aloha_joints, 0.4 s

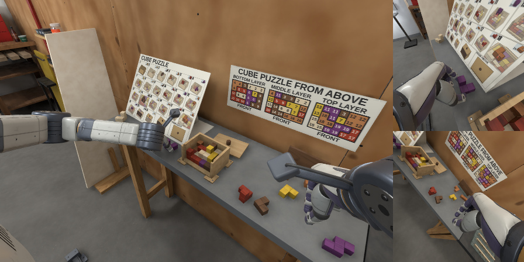R joints 88 73 -79 128 73 -67 37, 480 -250 193, 0 0 -100, 94 35 0, 0, tips 15 36 124, 16 57 126, 6 43 74, -10 40 66, -21 39 60. L joints 51 40 -70 111 16 -110 149, 561 238 27, 50 -6 -87, -11 -99 0, 22, tips 15 -21 125, 15 -71 126, 7 -44 71, -10 -40 63, -21 -39 56. Torso joints 705. Camera 198 -224 516, 62 53 -59, 65 -76 0
[0.891, 0.693, -1.226, 1.929, 0.280, -1.922, 2.595, 0.23, 0.015, -0.021, 0.125, 0.015, -0.071, 0.126, 0.007, -0.044, 0.071, -0.010, -0.040, 0.063, -0.021, -0.039, 0.056, 1.532, 1.283, -1.378, 2.226, 1.280, -1.171, 0.647, 0.00, 0.015, 0.036, 0.124, 0.016, 0.057, 0.126, 0.006, 0.043, 0.074, -0.010, 0.040, 0.066, -0.021, 0.039, 0.060, 0.705]

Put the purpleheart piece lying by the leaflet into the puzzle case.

[0.975, 0.716, -1.291, 2.006, 0.222, -1.953, 2.424, 0.07, 0.015, -0.028, 0.124, 0.016, -0.064, 0.125, 0.007, -0.044, 0.066, -0.010, -0.041, 0.059, -0.022, -0.041, 0.053, 1.532, 1.283, -1.378, 2.226, 1.280, -1.170, 0.646, 0.00, 0.015, 0.036, 0.124, 0.016, 0.056, 0.126, 0.006, 0.043, 0.074, -0.010, 0.040, 0.066, -0.021, 0.039, 0.060, 0.705]
